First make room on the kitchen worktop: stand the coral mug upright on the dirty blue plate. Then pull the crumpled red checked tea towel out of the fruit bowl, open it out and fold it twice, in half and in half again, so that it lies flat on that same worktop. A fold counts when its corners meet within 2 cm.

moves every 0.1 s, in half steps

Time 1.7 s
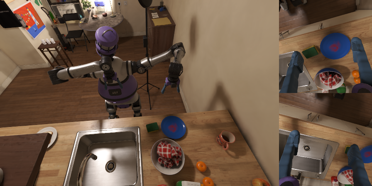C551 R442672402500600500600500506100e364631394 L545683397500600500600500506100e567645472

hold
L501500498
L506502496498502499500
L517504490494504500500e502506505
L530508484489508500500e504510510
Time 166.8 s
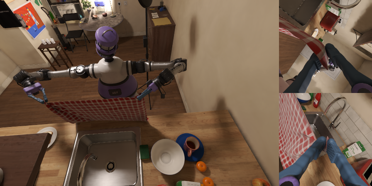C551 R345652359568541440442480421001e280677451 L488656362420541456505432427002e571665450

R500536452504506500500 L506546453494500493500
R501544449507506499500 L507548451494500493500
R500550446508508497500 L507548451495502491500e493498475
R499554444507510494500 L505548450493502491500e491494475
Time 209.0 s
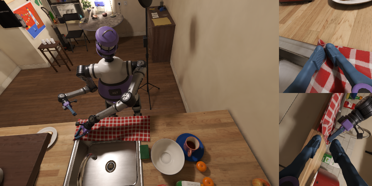C551 R337746392568527432520404481020e350758485 L356749340426547451445499583003e467694391

Re471482529
R504504495499502497540e482486527
R518510488493506495500
R529516481490510492500
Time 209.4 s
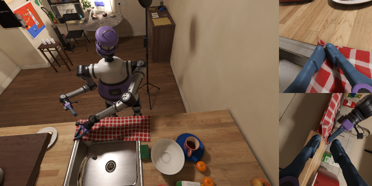C551 R339748391567523429517403483030e348756490 L356749340426547451445500583003e467694391

R532518479489514489500
R529518477490512492500
R526514478492508493500
R522510478495506496500
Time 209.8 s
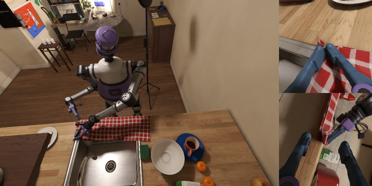C551 R346751386562514423509401489060e360758489 L356749340426547451445499583003e467694391

R519506480e512500498
R517504479e496500500
R515506480e490500503
R513504484e490500503
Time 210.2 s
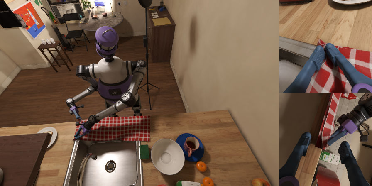C551 R349752381562514422509401489060e361758489 L356749340426547451445499583003e467694391

R506502491e495498502
Re499500502
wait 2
R500500500500500500460
R500502500500500500460
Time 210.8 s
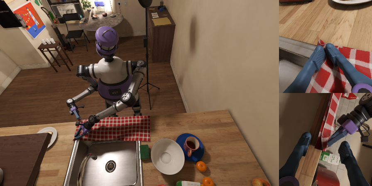C551 R350752381562514422509401489060e360758489 L356749340426547451445499583003e467694391

R501502498501500498460
hold
R498500499
R498500499
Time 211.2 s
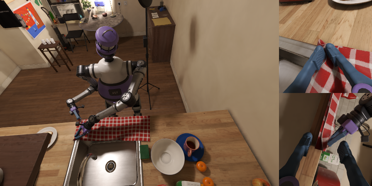C551 R350752381562514422509401489046e360758489 L356749340426547451445499583003e467694391

R498500499500500500460
R501500498500500500466
hold
hold
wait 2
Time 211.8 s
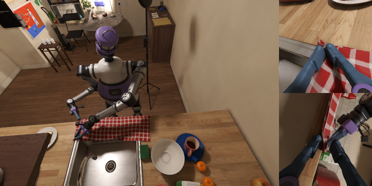C551 R350752381562514422509401489020e360758489 L356749340426547451445499583003e467694391

hold
hold
hold
R498502499
hold
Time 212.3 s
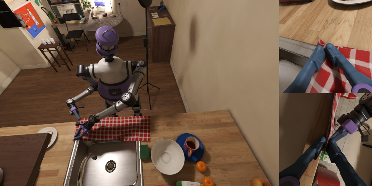C551 R350752381562514422509401489002e360758489 L356749340426547451445499583003e467694391

hold
R505480498502492516500 L505486498501500498500
R510460496505484530500 L510464497501498496500
R514448497508478538500 L512442496501496496500
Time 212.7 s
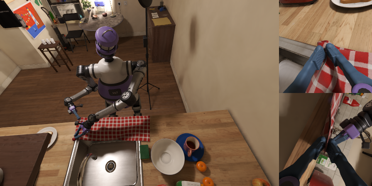C551 R351746380565525428524404488002e353758488 L357744339427548451444500583003e468689390

R517442496507474542500 L516428498501496496500
R517438494509474542500 L521424496501498496500
R517438494509474542500 L523426496504498495500
R519438495504472543500 L527428496504496495500
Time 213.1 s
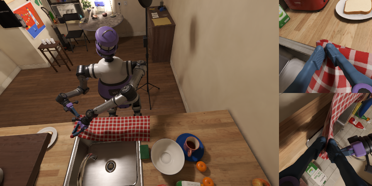C551 R355733379565551443556418491002e329754476 L361727339430551450442500581003e471671389

R523436496501470541500e400458401 L534428496501496496500
R530432495500470539500 L538430496501496496500
R536428495496468537500 L541432495503496497500e529428514
R543428496491468533500 L543432494503496497495e532430517
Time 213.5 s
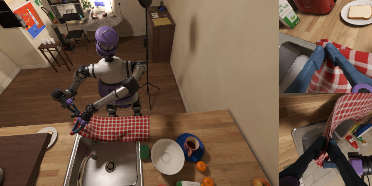C551 R362718378558569457578438508002e308742453 L370711338433553449439500579003e476655391

R547430495490466530500 L546434493503496497500
R551432497490466526500e453406397 L548440493501496496500
R548436498488468523500e463396410 L550444494501496496500
R550440499488468523500e491416406 L552448495503496497500
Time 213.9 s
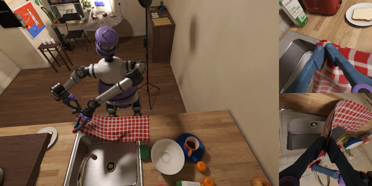C551 R372703377552578464585458531002e297721430 L381698337436556447437500577002e484641396

R555442498487466521500e527440396 L556452495503496497500
R564444496487464521500e537438396 L563456493503496497500
R570448498487462521500e535418408 L567460495501496496500
R575452500487460521500e534410421 L572464497501496496500
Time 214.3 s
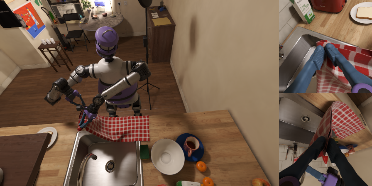C551 R386692377547583470579476557002e303704408 L394689336438558447435500576002e495634400

R579458502486460518500e540412432 L575468496503496497500
R582466499485460516500e556426436 L578474495504496495500
R586472500486458514500e557438443 L579480495504496495500
R587476503484458513500e568442448 L581484496501496496500
